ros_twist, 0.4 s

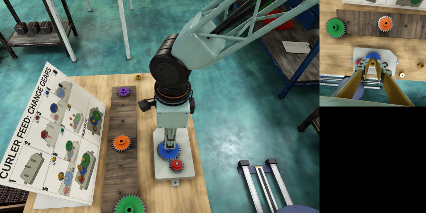R 758 -347 108, 0 0 -100, -6 -100 0, 26. Base. Camera 808 -12 719, -3 -62 -78, -100 6 -1

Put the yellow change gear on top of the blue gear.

twist: {linear: {x: 0.000, y: -0.001, z: -0.007}, angular: {x: 0.00, y: 0.00, z: 0.00}}
gripper: {position: 0.018}
cmd_vel: {linear: {x: 0.000, y: 0.000}, angular: {z: 0.000}}
